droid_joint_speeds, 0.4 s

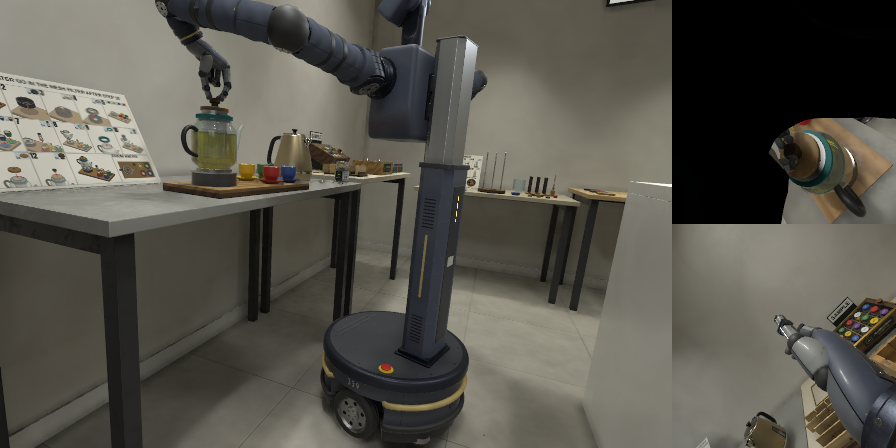R joints 30 115 -70 87 53 76 133, 389 -548 1169, 36 93 8, 90 -37 22, 0, tips 64 96 80, 23 80 105, 5 84 111, -13 79 106, -32 68 91. L joints 66 98 -54 78 129 -112 -102, 311 564 1061, 2 -1 -100, 8 100 -1, 16, tips 17 -30 124, 24 -61 126, 7 -61 126, -10 -40 62, -22 -39 57. Torso joints 667. Base. Camera -601 1156 931, 61 -77 -19, -77 -63 7

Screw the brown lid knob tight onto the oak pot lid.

[0.00, -0.01, 0.00, -0.01, 0.00, 0.00, 0.00, 1.00, 0.000, 0.000, 0.000, 0.000, 0.000, 0.000, 0.000, 0.000, 0.000, 0.000, 0.000, 0.000, 0.000, 0.000, 0.000, -0.01, 0.06, -0.01, 0.04, 0.05, 0.13, 0.17, 0.79, -0.001, 0.028, 0.006, 0.003, -0.017, 0.002, 0.000, -0.020, 0.005, 0.000, 0.000, 0.000, 0.000, 0.000, 0.000, 0.000, 0.000, 0.000, 0.000]
